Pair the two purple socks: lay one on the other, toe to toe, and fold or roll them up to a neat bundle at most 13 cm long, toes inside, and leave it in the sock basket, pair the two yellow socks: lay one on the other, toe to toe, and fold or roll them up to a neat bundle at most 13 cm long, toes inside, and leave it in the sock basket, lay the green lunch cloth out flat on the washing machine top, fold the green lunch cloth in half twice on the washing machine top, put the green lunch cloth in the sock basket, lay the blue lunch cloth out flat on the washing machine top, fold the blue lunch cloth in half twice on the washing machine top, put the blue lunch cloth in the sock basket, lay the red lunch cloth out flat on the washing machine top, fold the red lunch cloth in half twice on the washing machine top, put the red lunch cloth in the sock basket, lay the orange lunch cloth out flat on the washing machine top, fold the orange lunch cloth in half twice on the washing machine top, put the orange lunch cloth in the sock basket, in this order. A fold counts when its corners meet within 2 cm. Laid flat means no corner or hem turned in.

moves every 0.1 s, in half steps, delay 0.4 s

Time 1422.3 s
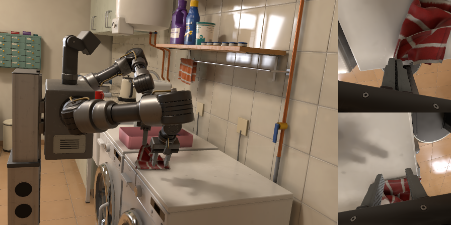C511 R499617580486592537405498469041e510540495 L480612632498600499506499400002e459514685

R486506522498502502500 L496500518502472498500
R488504520498502500503 L496498516500476500500
R490504516500502500500 L496498512500478500500
R492502512 L496498510500482498500
R494502508 L498500506500488498500
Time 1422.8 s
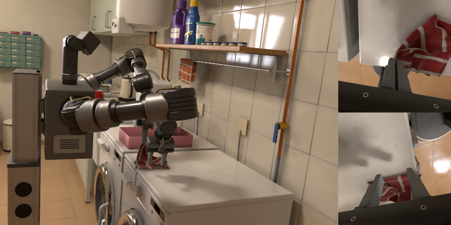C511 R495619587487592536404497472045e513539504 L479611637499600500535500406002e457515689

R496502506 L500500504500492500500
hold
L500498502
hold
hold
